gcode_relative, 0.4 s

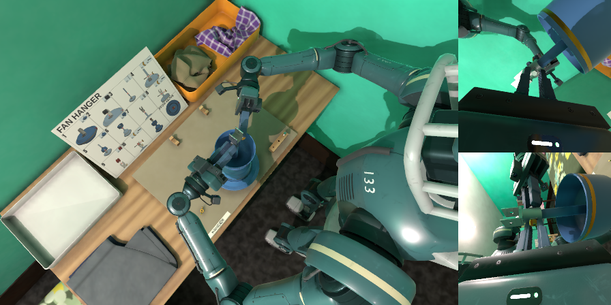R 414 38 326, -46 88 -9, 17 -1 -99, 12. L 419 95 326, -9 -100 0, 83 -8 -55, 18. Base. Camera 280 296 1059, 17 -25 -95, -82 -58 0

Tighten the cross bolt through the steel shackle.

T1 G91 G1 X0.0 Y0.0 Z0.0 A0.0 B0.0 C0.0 S0.0
T2 G91 G1 X0.1 Y-0.5 Z0.3 A0.2 B0.1 C0.0 S0.0
